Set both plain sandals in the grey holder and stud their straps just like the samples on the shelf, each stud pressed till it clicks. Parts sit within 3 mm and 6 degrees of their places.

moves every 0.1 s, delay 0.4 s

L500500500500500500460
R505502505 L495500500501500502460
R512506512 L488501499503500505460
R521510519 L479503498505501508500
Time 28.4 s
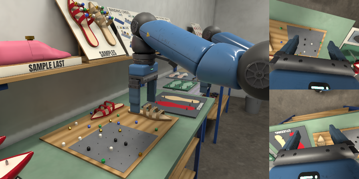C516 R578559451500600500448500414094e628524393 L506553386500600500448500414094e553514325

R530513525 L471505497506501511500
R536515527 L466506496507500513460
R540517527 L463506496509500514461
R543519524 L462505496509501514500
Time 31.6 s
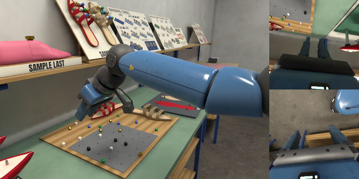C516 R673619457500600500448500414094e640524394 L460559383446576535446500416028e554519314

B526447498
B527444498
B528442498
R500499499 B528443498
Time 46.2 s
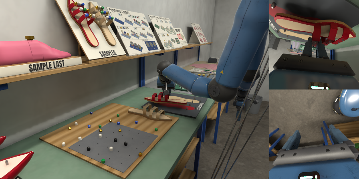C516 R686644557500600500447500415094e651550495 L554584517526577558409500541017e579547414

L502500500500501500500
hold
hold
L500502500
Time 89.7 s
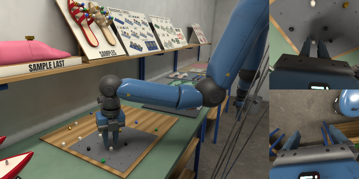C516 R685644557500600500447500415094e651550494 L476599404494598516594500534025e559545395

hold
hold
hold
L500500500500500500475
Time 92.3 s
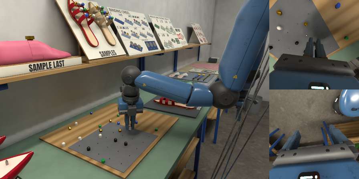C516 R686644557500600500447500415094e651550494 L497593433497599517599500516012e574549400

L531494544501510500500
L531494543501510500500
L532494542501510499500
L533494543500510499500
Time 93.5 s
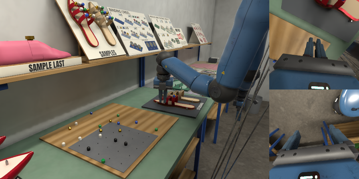C516 R686644557500600500447500415094e651550494 L542585492505599516595500468012e578547414

L531494542500509499500
L526497536501507500500
L517504525501504500500
L508509514
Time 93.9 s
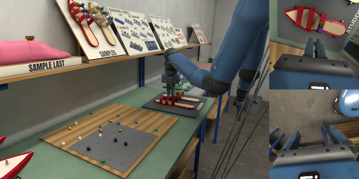C516 R685644557500600500447500415094e651550494 L554583509507599515590500456012e577543427

L502506506
hold
L500500499
hold
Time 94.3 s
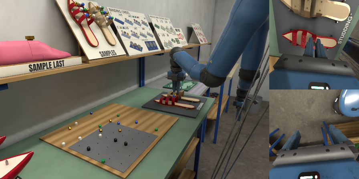C516 R686644557500600500447500415094e651550494 L562584521508599515586500450012e578539436

hold
L500503500
L501506500
L501507500
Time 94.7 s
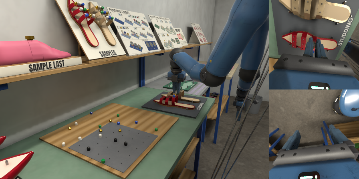C516 R685644557500600500447500415094e651550494 L563584521509598515587500450012e578540436

L501507500
L500506500
L500505500
hold
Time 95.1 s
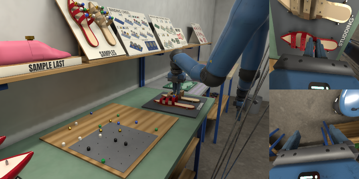C516 R685644557500600500447500415094e651550494 L563587521509598515587500450012e578540436

hold
L500502500
L500500500
hold
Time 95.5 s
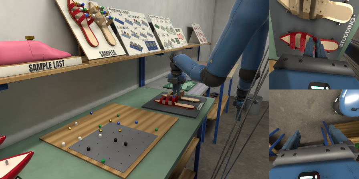C516 R686644557500600500447500415094e651549494 L563588521508598515587501450012e578540436

hold
L500500500500500500514
L500500500500500500513
hold
hold
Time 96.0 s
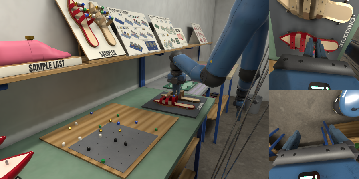C516 R686644557500600500447500415094e651550495 L563588521509599515587500450012e578540436

hold
hold
L499498499
L496489496
L491482491
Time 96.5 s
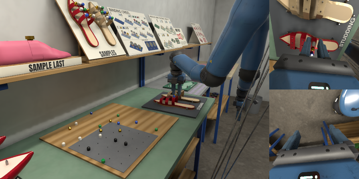C516 R686644557500600500447500415094e651550494 L563588521509598515587500450025e578540436

L479486481500497500500
L466495470499493501500
L461501463498490501500
L461504460498488501500
L461505461498487501500
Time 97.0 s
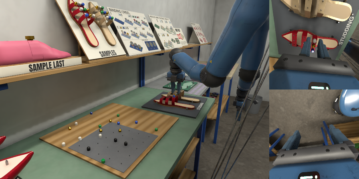C516 R686644557500600500447500415094e651550494 L558582517508598515587500451025e577541433

L460506462497487501500
L459506463497487501500
L459507462498487501500
L459507462498487500500
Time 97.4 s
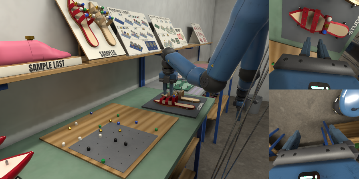C516 R685644557500600500447500415094e651550494 L541583500505599514594500467025e574544423

L459508462497487500500
L460508463497488501500
L461508463497488501500
L461506462498487501500
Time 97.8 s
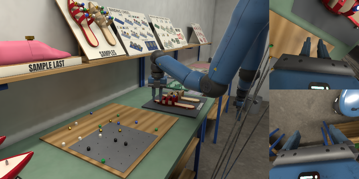C516 R686644557500600500447500415094e651550495 L523586483502599511599500487025e571546417

L460505462498487500500
L460505463497487500500
L459505463497487500500
L458505463498487500500
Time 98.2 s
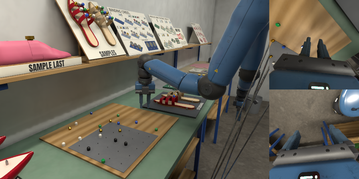C516 R685644557500600500447500415094e651550494 L507590469500600508600500503025e567545413

L458505462498488500500
L460505461497488500500
L460505462497487500500
L463505466498488500500
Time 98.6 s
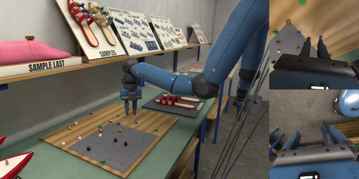C516 R685644557500600500447500415094e651550494 L489592452499600505597499523025e558543411

L467505469498490500500
L476506477499493500500
L485506486499496500500
L494504494
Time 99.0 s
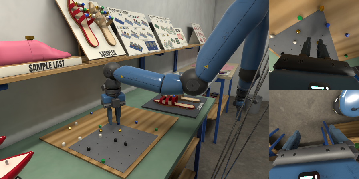C516 R685644557500600500447500415094e651550494 L470595434500600501590500543025e546538409

hold
hold
hold
hold
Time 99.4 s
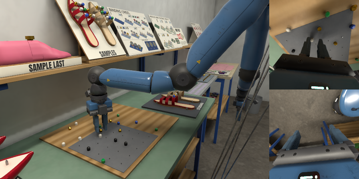C516 R685644557500600500447500415094e651550494 L462597427501600500587500550025e539534408

hold
L499506499
L498512498
L499513499
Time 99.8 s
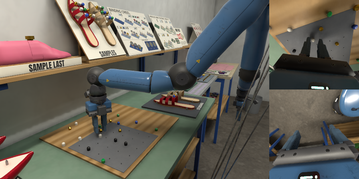C516 R686644557500600500447500415094e651550494 L462597427500600500587500549025e540534408

L500510500
L500506500
hold
hold
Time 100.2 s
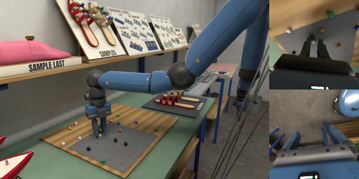C516 R685644557500600500447500415094e651550494 L462602427500600500587500549025e539534408

hold
hold
L500500500500500500475
hold
hold
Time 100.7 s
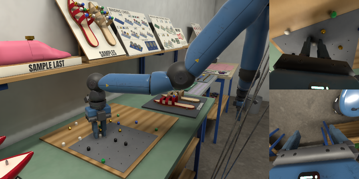C516 R685644557500600500447500415094e651550494 L462603427500600500587500549025e539533408

hold
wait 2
L501498500
L503490503
L507483507
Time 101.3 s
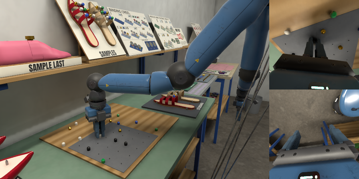C516 R685644557500600500447500415094e651550494 L462603427500600500587500549012e539533408

L518485518500503500500
L528490529500506500500
L534492535500510500500
L535491537500513500500
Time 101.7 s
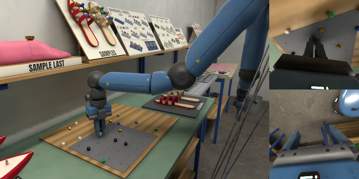C516 R685644557500600500447500415094e651550494 L463599428500600500587500549012e540535408

L536492537500513499500
L536493536500513499500
L535493536501513499500
L536494537501514499500
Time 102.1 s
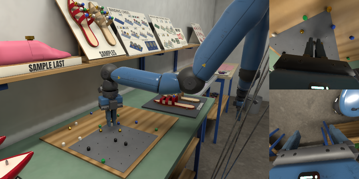C516 R686644557500600500447500415094e651550494 L477595442499600500593501536012e551540411

L536494538500514500500
L535495538500513500500
L534495537500513499500
L534495537500513499500
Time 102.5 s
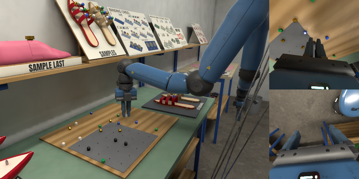C516 R685644557500600500447500415094e651550494 L495591460500600500599500514012e559543415

L534493538501513500500
L535493538501513500500
L537493537500514499500
L538494536500514499500
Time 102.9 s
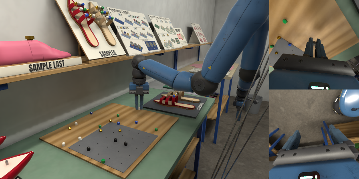C516 R685644557500600500447500415094e651550494 L510589477500600499600500494012e564543420

L538495536501513500500
L537494536501513500500
L536494537500513500500
L535494537500513499500
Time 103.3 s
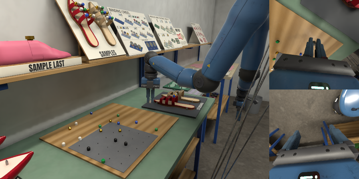C516 R685644557500600500447500415094e651550494 L526586493500600500596500473012e568542426

L532495535500511499500
L528498530501509500500
L519506519501505500500
L509511509
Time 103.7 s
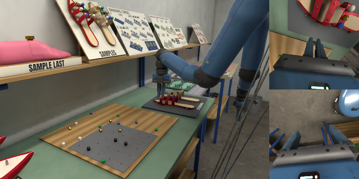C516 R686644557500600500447500415094e651550494 L540584508500600500590500457012e572539435

L503508503
hold
hold
hold
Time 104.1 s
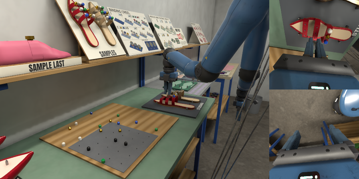C516 R686644557500600500447500415094e651550494 L549586517500600500586500450012e574536441

L500503500
L501506500
L501507500
L501507500
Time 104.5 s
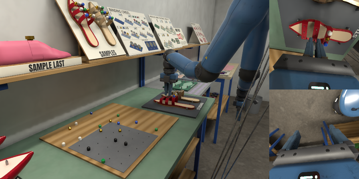C516 R685644557500600500447500415094e651550494 L549587517500600500586500450012e574536441

L500506500
L500504500
L500503500
hold
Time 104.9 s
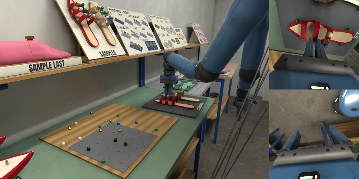C516 R685644557500600500447500415094e651550494 L549590517500600500586500450012e574536441

L500501501
L499500501
hold
hold
L499499501500500500514
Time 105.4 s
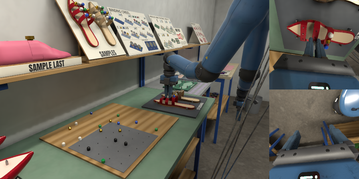C516 R686644557500600500447500415094e651550494 L549590517500600500586500450012e574536441

L499499501500500500513
hold
hold
L500500500
